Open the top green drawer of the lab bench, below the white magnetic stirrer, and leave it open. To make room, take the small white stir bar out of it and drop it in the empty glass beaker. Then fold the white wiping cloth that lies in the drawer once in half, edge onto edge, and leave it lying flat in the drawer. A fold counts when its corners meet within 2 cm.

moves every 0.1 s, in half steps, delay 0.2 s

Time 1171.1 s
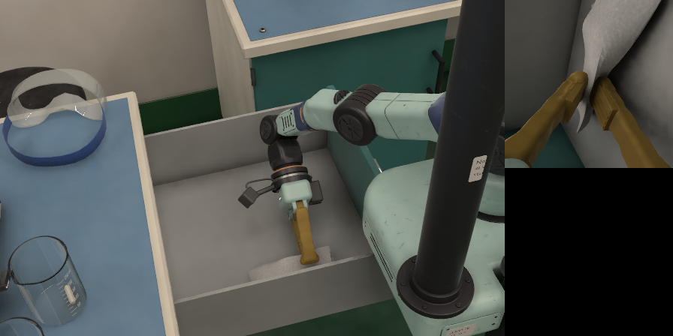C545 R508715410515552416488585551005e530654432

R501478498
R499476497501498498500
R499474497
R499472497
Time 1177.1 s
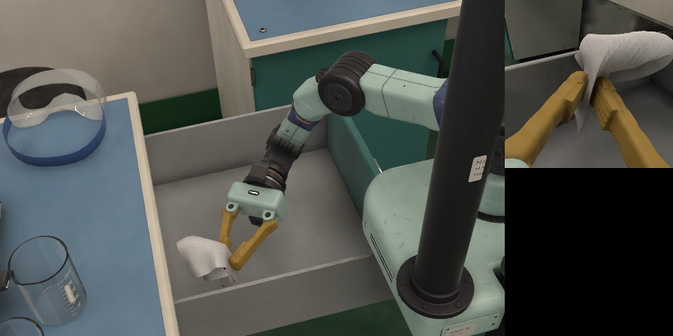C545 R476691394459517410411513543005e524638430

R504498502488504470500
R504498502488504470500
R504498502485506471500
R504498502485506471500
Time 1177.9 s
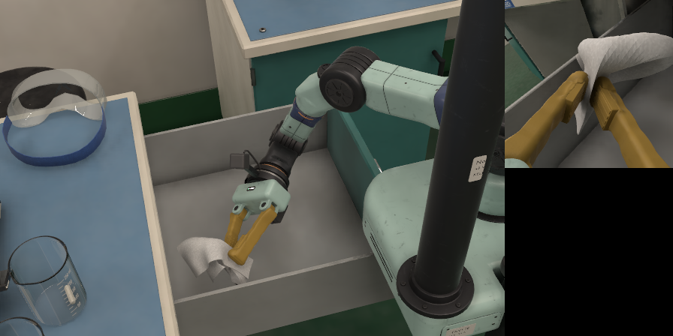C545 R478690395459517411430557543005e525637431

R505498504487506472500
R505498503487506472500
R504498502485504471500
R503498504485504471500
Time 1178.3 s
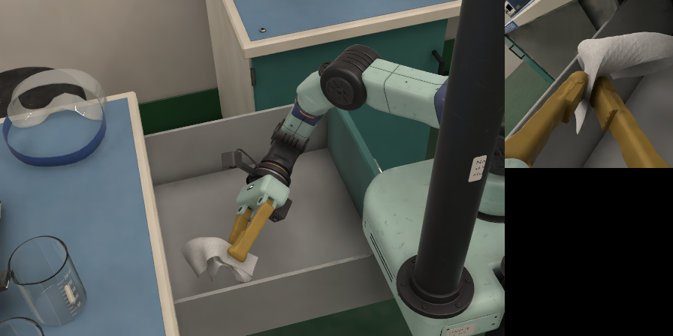C545 R478690396458517411446574539005e525636431

R503496504487506472500
R503496504487506472500
R503498504486506469500
R504500502486506469500
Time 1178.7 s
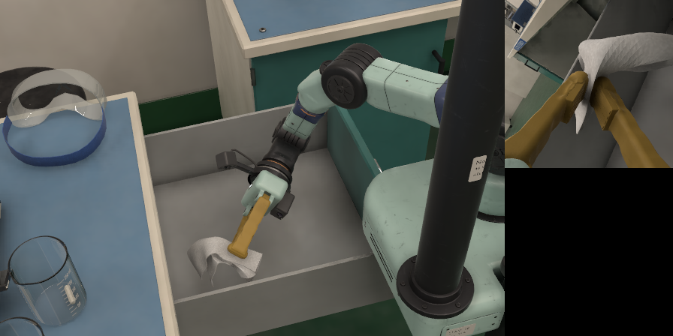C545 R479689396458517411465588533005e526636432

R504498502487506472500
R504498502487506472500
R503498504485506471500
R501498503485506471500
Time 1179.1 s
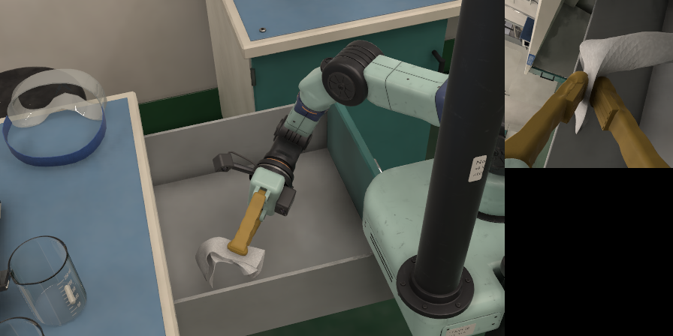C545 R480689397458517411487596525005e526635432

R500500500485504471500
R498500499487504472500
R499500497487506472500
R499500497487506472500
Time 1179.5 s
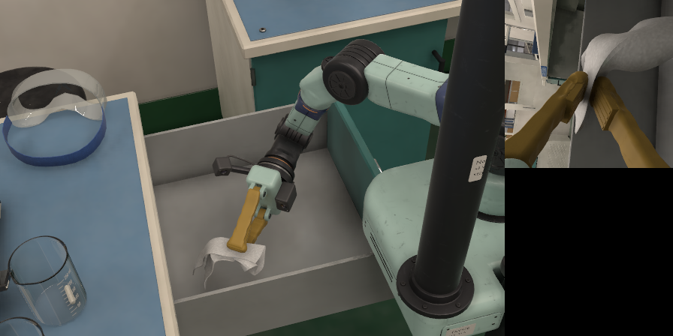C545 R480689397458517411509598515005e526635432

R499502497485506471500
R496502498485506471500
R496500498487506472500
R496500498487506472500
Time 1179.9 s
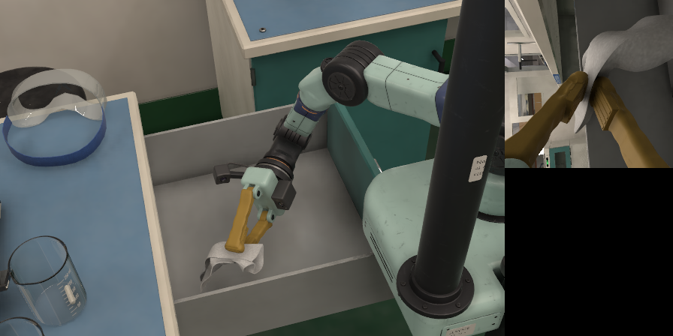C545 R480689397458517411530595505005e526636432

R499500497485506471500
R500502496485506471500
R499500497487506472500
R497500496487506472500
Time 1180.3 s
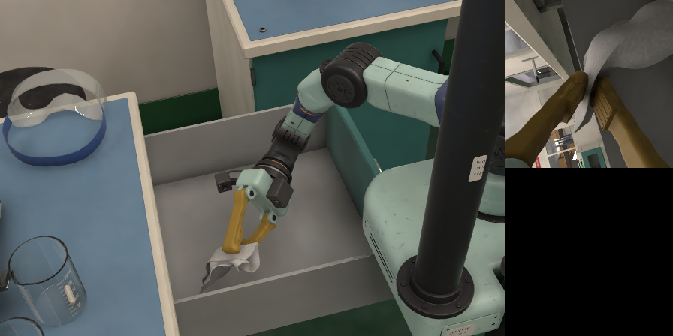C545 R479689396458517411549587494005e526636432

R497500496487506472500
R496502498485506471500
R498502499485506471500
R499500497485506471500
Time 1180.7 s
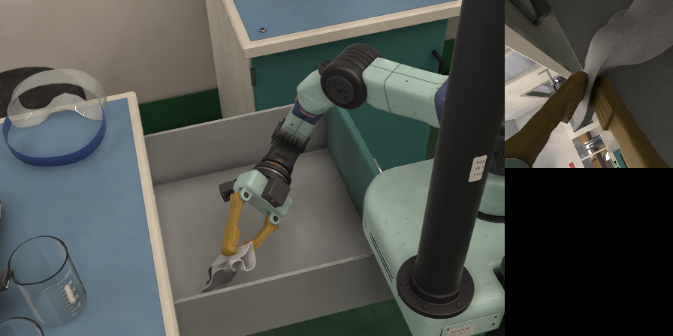C545 R479689395458518411566573483005e525636431

R498500495487506472500
R498500495487506472500
R499502497488506470500
R498502499486506469500
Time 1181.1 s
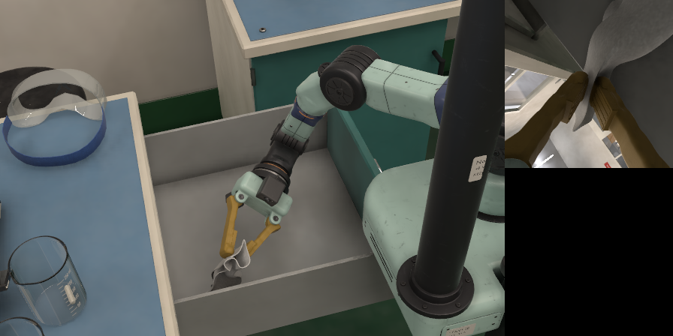C545 R478689394458518411579555474005e525636431

R496502498485506471500
R497502496485506471500
R497500496487506472500
R498500499487506472500
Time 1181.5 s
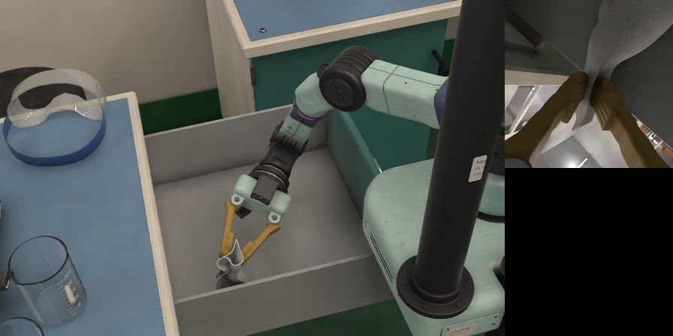C545 R478689394458518411588534465005e525637430

R499500497487504472500
R499502497486504473500
R499502497491504482500
hold
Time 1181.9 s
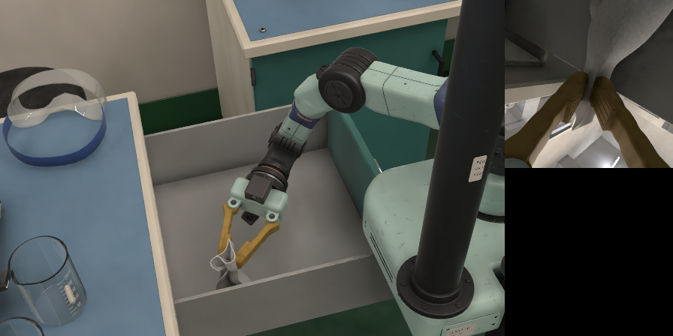C545 R477689393458518411591511460005e524637430

hold
hold
hold
hold
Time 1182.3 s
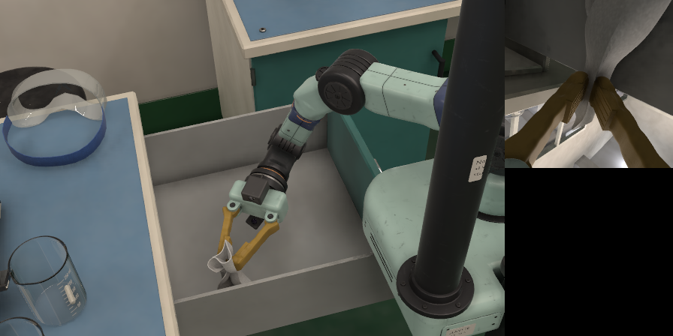C545 R477690393458518411591502458005e524637430

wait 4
R502504501
R503510504
R502516505
R500518504
R500516504
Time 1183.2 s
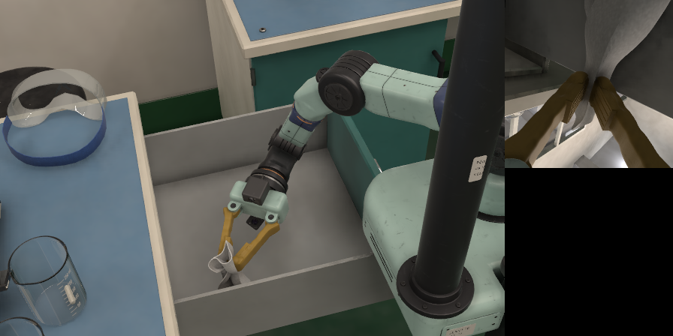C545 R477691393458518411591502458005e524638430

R502512505
R503510508503500499500
R503508508
R505506509503500499500
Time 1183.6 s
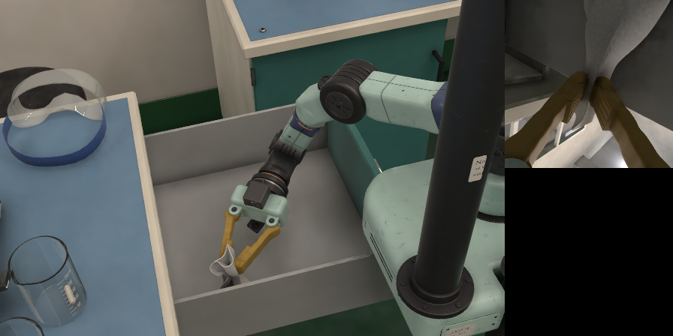C545 R478694394458518411591502458005e525642430

R506504512503500499500
R507506514504500497500
R507506514
R507506514503500499500
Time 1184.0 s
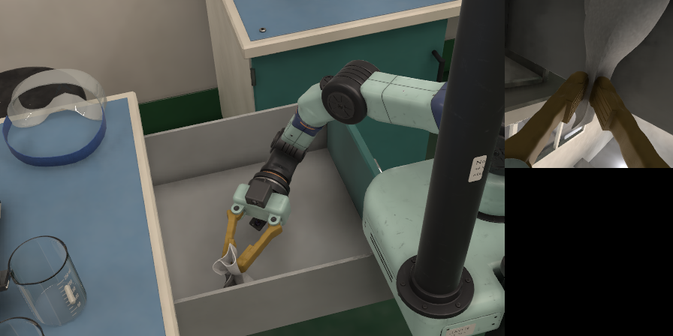C545 R478695396459520411591503458005e526643431

R507506514
R508504515503500499500
R510504516503500499500
R510504516504500497500
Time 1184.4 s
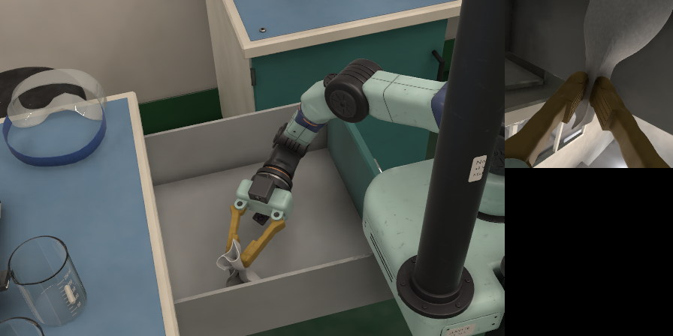C545 R480697400459522412591502458005e527644433

R507506517505500498500
R507508517505500498500
R508508515505500498500
R508508515506500496500
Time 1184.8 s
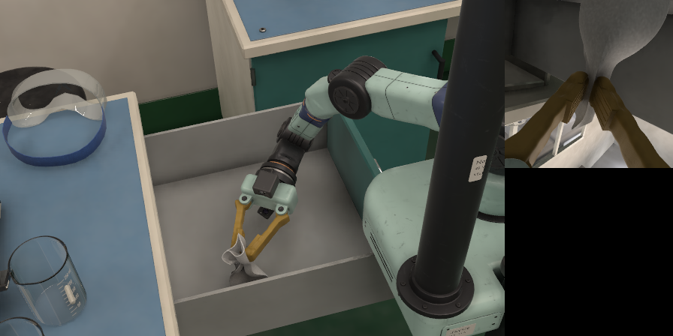C545 R482698403459525412591502458005e528644434

R507508517509498495500
R507510517509500495500
R507510517508500497500
R507510517508500497500
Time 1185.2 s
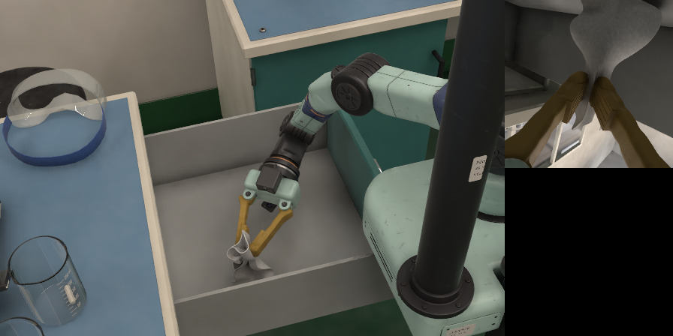C545 R483699406460530413591502459005e530643436

R508512515511500496500
R506512516512500494500
R506510516510500494500
R506510516509500495500
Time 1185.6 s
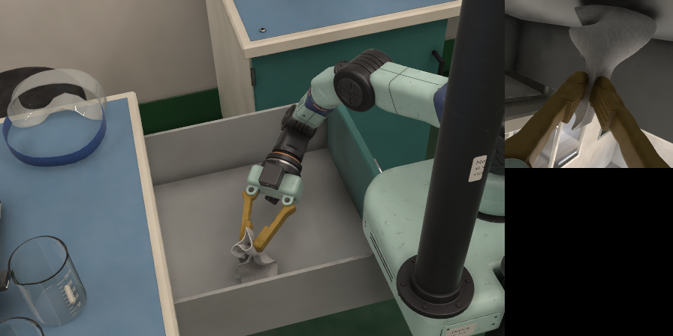C545 R485702410460536416591503459005e531642437

R505510513509500495500
R502506510508500497500
hold
hold
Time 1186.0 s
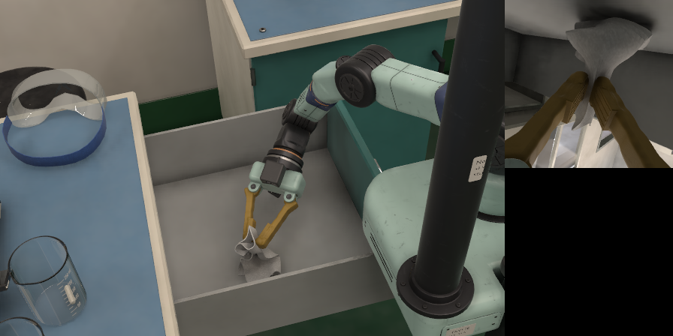C545 R486704413462543418591502459005e531641438

hold
R503502499
R503508499
R502510501498500499500
R502510501
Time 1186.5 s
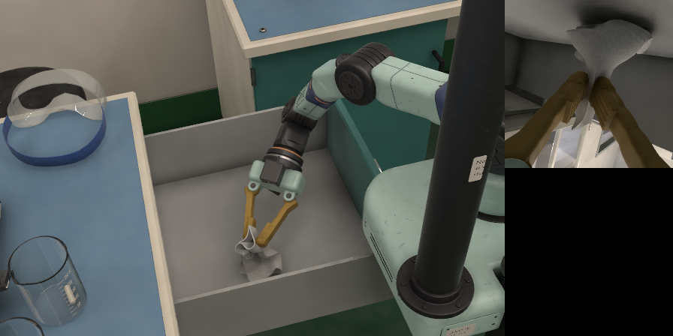C545 R486704413462545419591503459005e531640438

R500510500
R501512498499500502500
R501510498
R500510500
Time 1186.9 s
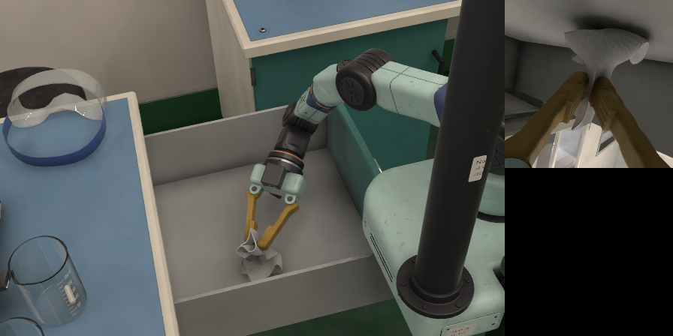C545 R486707413462544419591502459005e531643438

R500512500
R502512501498500499500
R502512501
R502514501
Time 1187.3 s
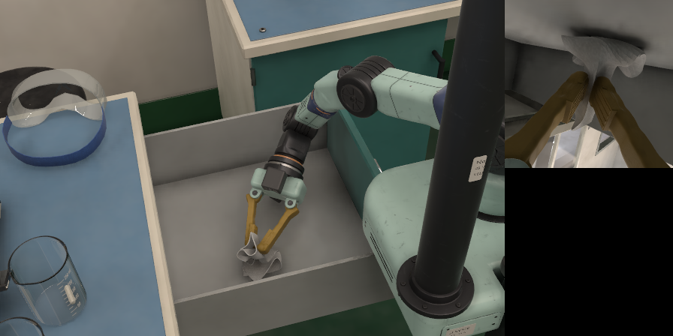C545 R486709413462544418591502459004e532646437

R500512500
hold
hold
hold
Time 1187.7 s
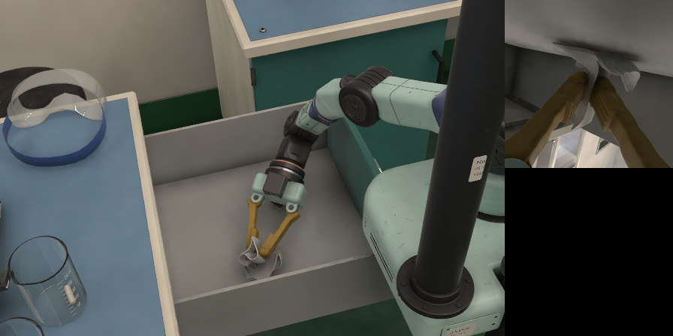C545 R487712413462543418591502459005e533650437

R502500501500500500540
R502500501500500500540
R500500500500500500540
R500500500500500500540
R500500500500500500540
R500500500500500500533
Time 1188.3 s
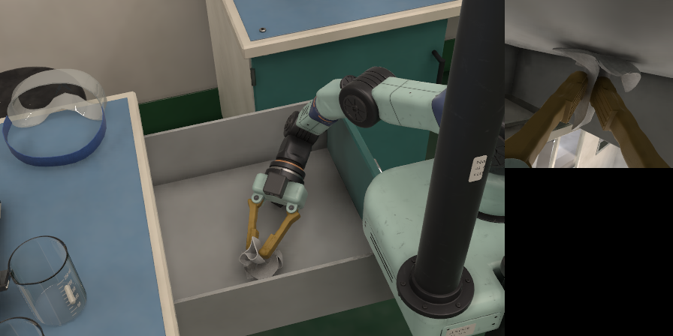C545 R487712413462543418591502459013e533650437

hold
hold
hold
hold
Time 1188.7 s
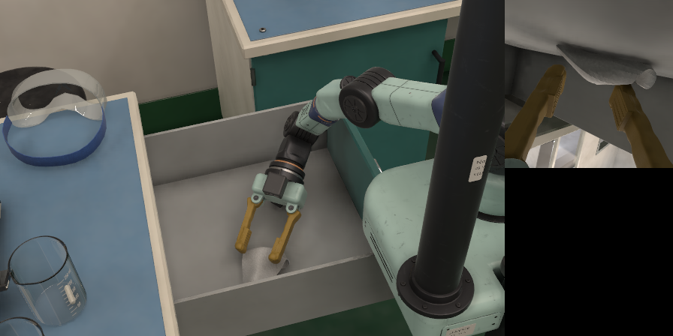C545 R486712413462543418591502459045e533650437

hold
hold
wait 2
R501490503
R502480505
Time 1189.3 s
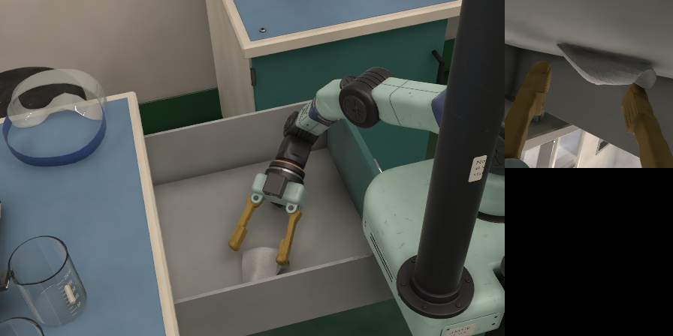C545 R486712413462543418591502459070e533650437

R501476507
R501476507499498502500
R501478507500496504500
R501478507502496505503
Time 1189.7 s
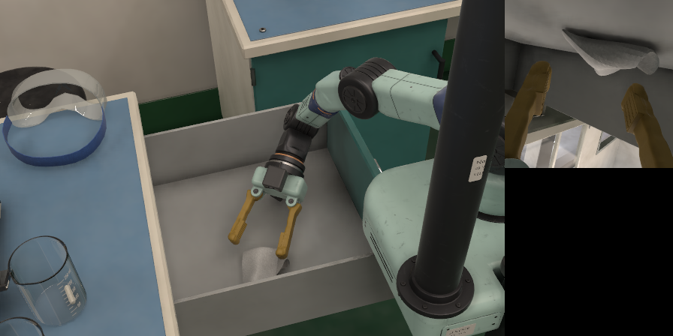C545 R487708414462543418591502459070e532647438

R501482507504492506503
R502484505506490510496
R502486505507486512500
R502486505508484515492
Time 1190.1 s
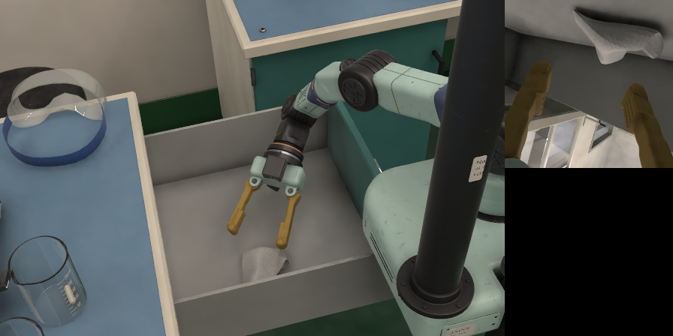C545 R487704416464543417593507463070e532644438

R502488505508484515500
R502490505508484515500
R503492504509482518500
R504496502509482518497
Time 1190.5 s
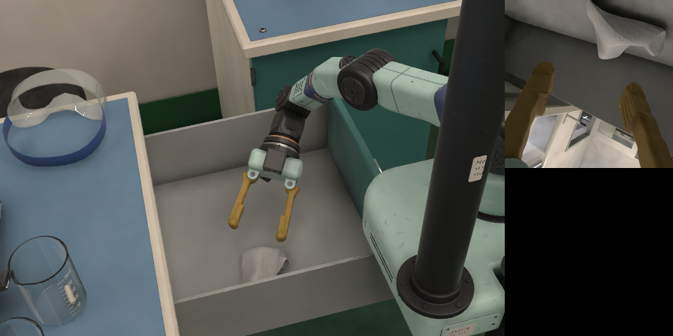C545 R487701417469545416595518474065e532643438

R502498501509482518500
R502498501512480517500
R502500501511480519500
R502502501511480519500
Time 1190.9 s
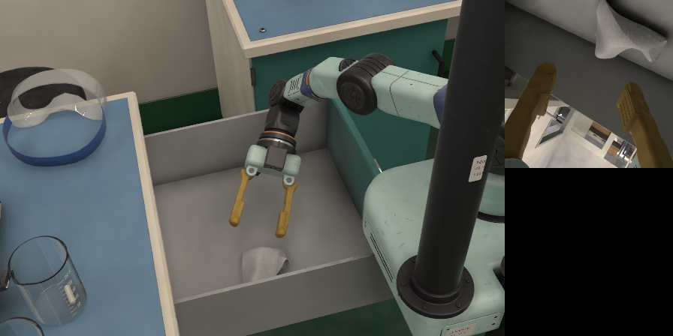C545 R488700418474547416594532489062e532645437

R502504501511480519500
R502504501513480519503
R504502502510478520503
R502502501510478520503
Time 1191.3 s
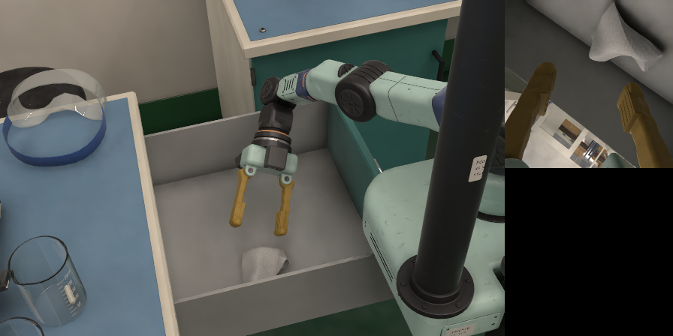C545 R488701418480551417589545506062e531647436

R502504501511480519503
R503504499513480519495
R502504501513480519500
R502504501511480519494
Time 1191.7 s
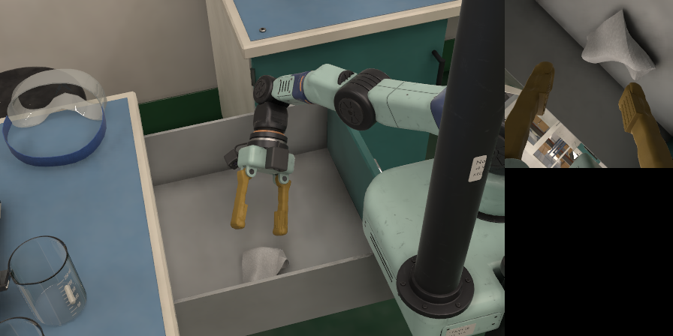C545 R488702419485555418580556523065e531650435

R501504503511480519500
R501504503511478519500
R502504501512478521500
R502504501512480521500
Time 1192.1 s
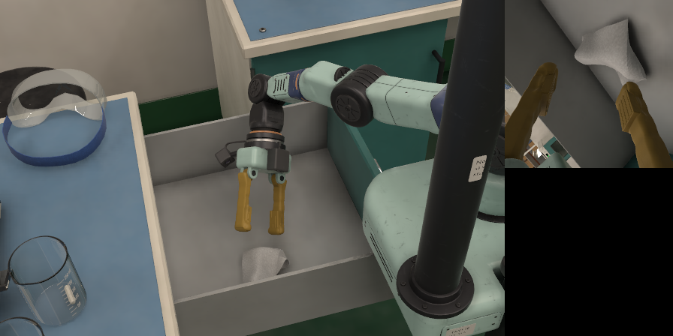C545 R489703419489560421567564539059e529647434

R502502501511480519500
R502504501511480519503
R502504501513480519503
R502504501513480519503
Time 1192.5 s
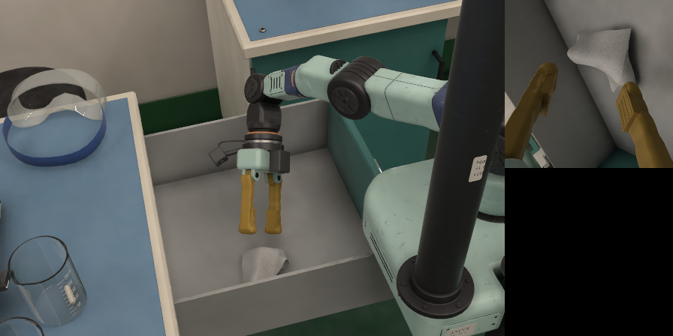C545 R489704419491565425550569553059e528643434

R502504501513478519503
R502504501511478519497
R501504503511480519500
R501504503511482519494
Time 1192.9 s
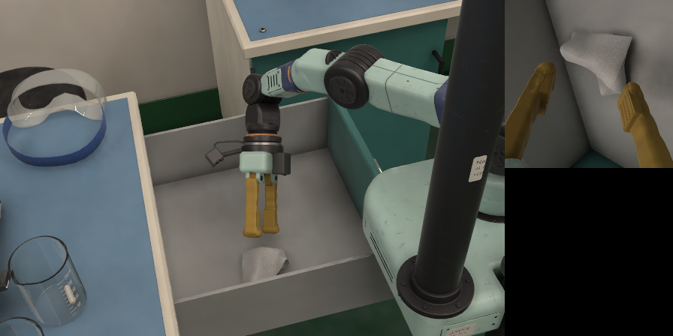C545 R489705419493570429530569566062e527638433

R499506502510484516500
R500508500509486513500
R502512501506488510500
R502514501506492507500
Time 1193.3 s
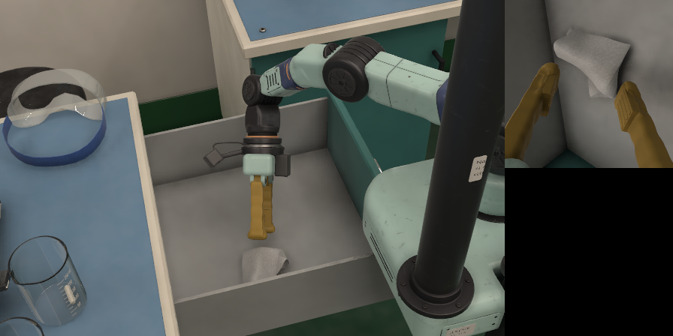C545 R489706420492574434513567573056e526634432

R500516500502496505500
R501518498501498503500
R503518499
R502516501
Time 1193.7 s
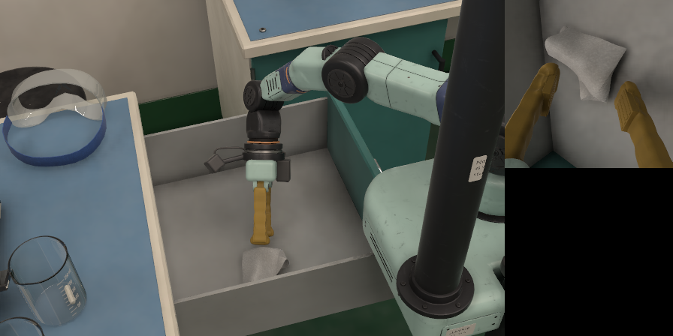C545 R489709420492576435506565576056e526634432

R502512501
hold
R500500500
hold
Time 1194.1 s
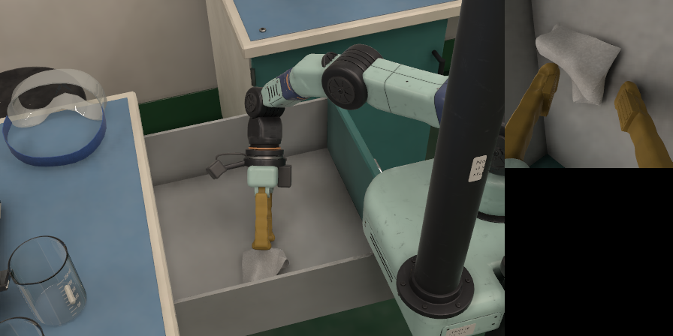C545 R489712420492576435505565576056e526637432

hold
R501500498503500499500
R500502496504500500500
R499504493507500499503
R497504492509500500503
R496502494510500498503
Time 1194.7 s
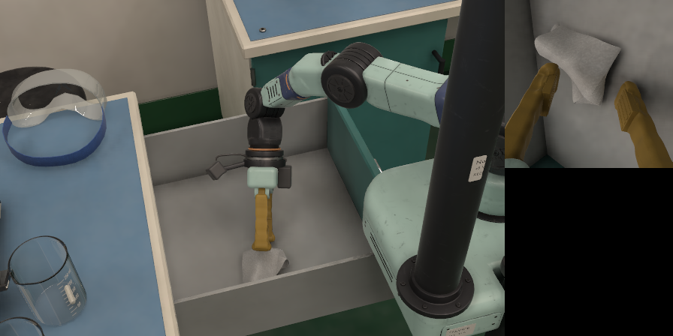C545 R489712419492577437506564577056e525636431

R498502495510500498503
R499504493509500500495
R499504493507500499500
R499502493507500499500
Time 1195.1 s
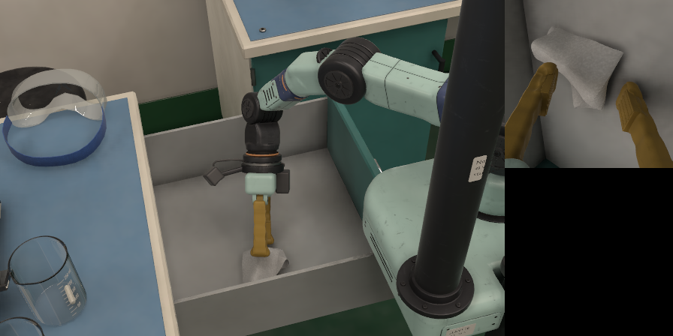C545 R489713418493581442506558581059e524632429

R499502493
R498500495504500500500
R500500496
R501500494503500499500
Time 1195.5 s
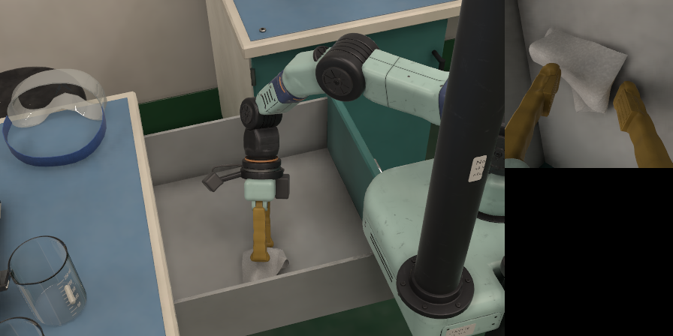C545 R489714416494584446507554584054e523629427

R501502494503500499503
R500502496503500499503
R502500496502500501503
R501500498500500500503
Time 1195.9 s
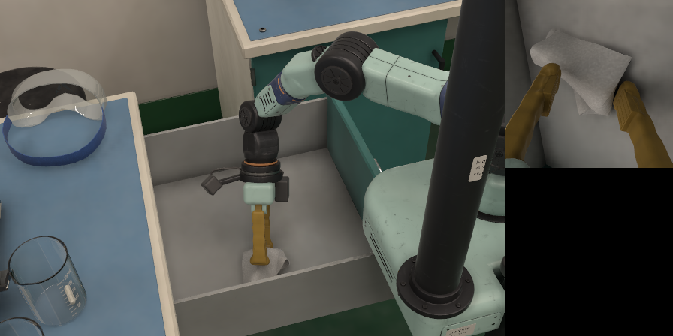C545 R488714415494585448507552585054e522628426

R500500500500500500496
hold
hold
hold
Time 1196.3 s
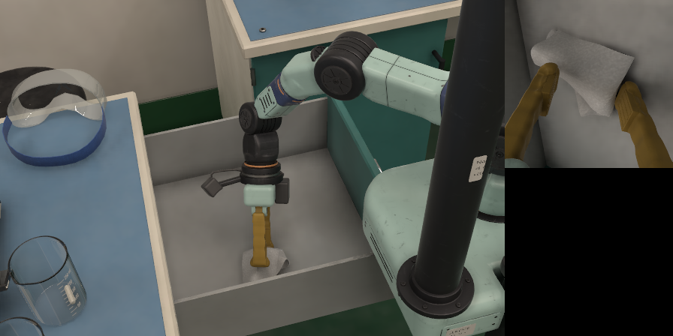C545 R489714415494586449507552585057e522627426

hold
R499502502500500500493
R500502504499500502486
R499504506
